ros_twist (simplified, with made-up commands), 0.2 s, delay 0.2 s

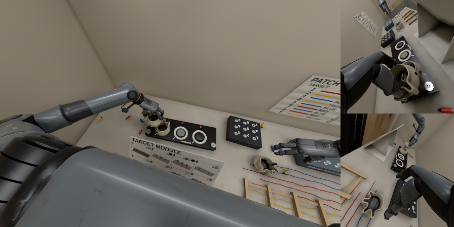R 392 -469 218, 0 0 -100, 8 100 0, 96, tips 17 -13 122, 29 102 125, 6 107 125, -13 40 67. L 430 227 164, 0 0 -100, -20 98 0, 79, tips 17 1 124, 28 -97 126, 6 -92 125, -14 -43 56. Base. Head 17 57. Camera 116 21 756, 52 16 -84, 29 -96 0

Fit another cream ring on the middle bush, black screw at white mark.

right_twist: {linear: {x: 0.000, y: 0.000, z: 0.000}, angular: {x: 0.00, y: 0.00, z: 0.00}}
right_gripper: {position: 0.096}
right_thumb: {thumb_x: 0.000, thumb_y: 0.000, thumb_z: 0.000}
right_index: {index_x: 0.000, index_y: 0.000, index_z: 0.000}
right_middle: {middle_x: 0.000, middle_y: 0.000, middle_z: 0.000}
right_ring: {ring_x: 0.000, ring_y: 0.000, ring_z: 0.000}
left_twist: {linear: {x: 0.004, y: -0.177, z: -0.005}, angular: {x: 0.03, y: 0.01, z: -0.63}}
left_gripper: {position: 0.064}
left_thumb: {thumb_x: 0.000, thumb_y: 0.000, thumb_z: 0.000}
left_index: {index_x: 0.000, index_y: 0.000, index_z: 0.000}
left_middle: {middle_x: 0.000, middle_y: 0.000, middle_z: 0.000}
left_ring: {ring_x: 0.000, ring_y: 0.000, ring_z: 0.000}
cmd_vel: {linear: {x: 0.000, y: 0.000}, angular: {z: 0.00}}
head: {pan: 0.00, tilt: 0.00}
